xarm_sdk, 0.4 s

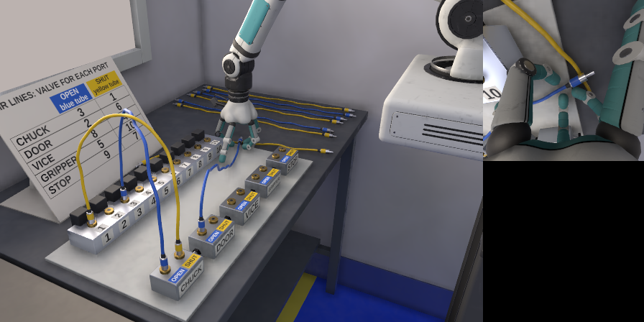R 612 -114 868, 0 0 -100, -92 -39 0, 28, tips 0 -22 133, 113 -37 129, 13 18 133, -13 18 133, -113 -37 129. Base. Camera 54 900 1442, 42 -77 -47, -88 -47 -1
arm.set_servo_cartesian([612.4, -114.3, 867.9, 179.8, 0.1, -67.2])
arm.set_gripper_position(150)
arm.move_thumb(0.0, -21.8, 132.7)
arm.move_index(113.4, -37.1, 128.6)
arm.move_middle(12.9, 17.9, 132.7)
arm.move_ring(-13.0, 17.6, 132.8)
arm.move_little(-112.5, -36.5, 128.9)
base.move(0.0, 0.0, 0.0)

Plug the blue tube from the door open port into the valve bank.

arm.set_servo_cartesian([612.4, -114.5, 865.8, 179.9, 0.1, -67.3])
arm.set_gripper_position(110)
arm.move_thumb(0.0, -17.5, 132.3)
arm.move_index(112.5, -36.7, 129.1)
arm.move_middle(10.2, 14.3, 132.5)
arm.move_ring(-10.4, 13.9, 132.4)
arm.move_little(-112.6, -36.5, 128.8)
base.move(0.0, 0.1, 0.0)
